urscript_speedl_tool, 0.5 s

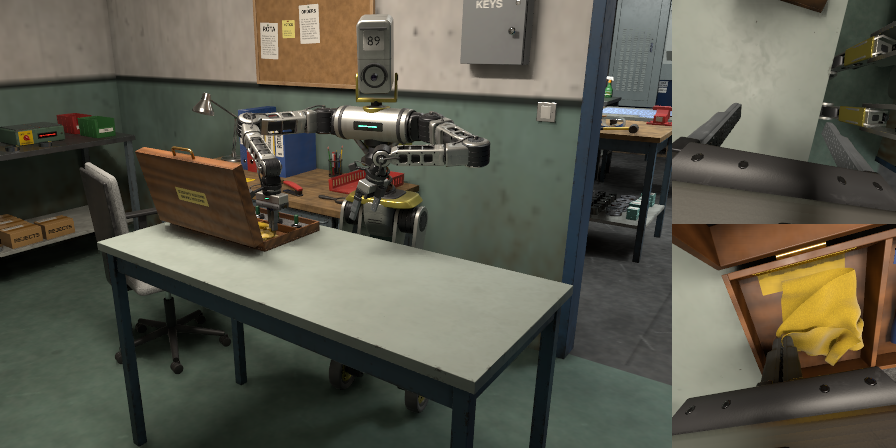R -225 625 1940, 0 100 0, -78 0 62, 2. L 86 557 1883, -27 94 21, 62 0 78, 110. Base. Camera 680, 0 30 95, 100 1 0

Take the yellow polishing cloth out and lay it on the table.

speedl(in_tool([-0.006, -0.011, -0.136, 0.01, -0.01, -0.17]), a=5) # right
rq_move(255) # right
speedl(in_tool([0.000, 0.000, 0.000, 0.00, 0.00, 0.00]), a=5) # left
rq_move(0) # left
set_base([0.000, 0.000, 0.000])
